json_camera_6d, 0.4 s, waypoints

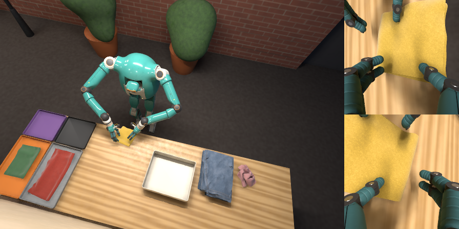R -499 212 1734, 34 81 48, -2 52 -86, 65, tips 0 -41 146, 12 41 147, -12 41 146. L -375 199 1749, -60 59 54, 32 -45 84, 65, tips 0 41 146, 12 -41 146, -12 -41 146. Base. Camera 2483, 5 -48 -87
{"right": {"position": [-0.499, 0.212, 1.734], "rotation": [0.941, -0.277, -0.193, -0.023, 0.518, -0.855], "gripper": 0.065, "thumb": [0.000, -0.041, 0.146], "index": [0.012, 0.041, 0.147], "middle": [-0.012, 0.041, 0.146]}, "left": {"position": [-0.375, 0.199, 1.749], "rotation": [-0.738, -0.670, -0.078, 0.316, -0.446, 0.837], "gripper": 0.065, "thumb": [0.000, 0.041, 0.146], "index": [0.012, -0.041, 0.146], "middle": [-0.012, -0.041, 0.146]}, "base": [0.000, 0.000, 0.000]}

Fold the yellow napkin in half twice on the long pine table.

{"right": {"position": [-0.499, 0.223, 1.729], "rotation": [0.941, -0.277, -0.192, -0.023, 0.514, -0.857], "gripper": 0.069, "thumb": [0.000, -0.044, 0.146], "index": [0.012, 0.041, 0.147], "middle": [-0.012, 0.041, 0.147]}, "left": {"position": [-0.375, 0.203, 1.749], "rotation": [-0.739, -0.670, -0.078, 0.315, -0.444, 0.839], "gripper": 0.069, "thumb": [0.000, 0.045, 0.146], "index": [0.012, -0.041, 0.146], "middle": [-0.012, -0.041, 0.146]}, "base": [0.000, 0.000, 0.000]}
